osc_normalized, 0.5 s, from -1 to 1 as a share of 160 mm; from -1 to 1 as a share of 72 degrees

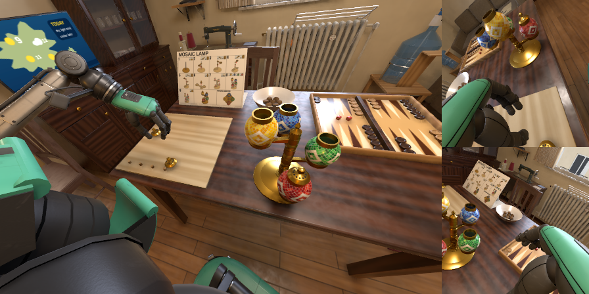R 512 -229 347, -10 37 -92, 73 66 19, 96, tips 15 -12 123, 21 106 124, 4 106 125, -13 107 122, -28 104 102. L 299 431 201, 0 0 -100, -59 81 0, 30, tips 15 -24 125, 24 -69 125, 6 -69 126, -10 -40 66, -21 -39 59. Base. Head 35 37. Camera 154 51 475, 52 46 -72, 57 -81 -11

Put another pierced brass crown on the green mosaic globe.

[0.000, 0.000, 0.000, 0.000, 0.000, 0.000, -1.00, 0.000, 0.000, 0.000, 0.000, 0.000, 0.000, 0.000, 0.000, 0.000, 0.000, 0.000, 0.000, 0.000, 0.000, 0.000, 0.067, 0.234, -0.577, 0.000, 0.000, 0.000, 0.36, 0.000, 0.000, 0.000, 0.000, 0.000, 0.000, 0.000, 0.000, 0.000, 0.000, 0.000, 0.000, 0.000, 0.000, 0.000, 0.000, 0.000, 0.000, 0.000, 0.000]
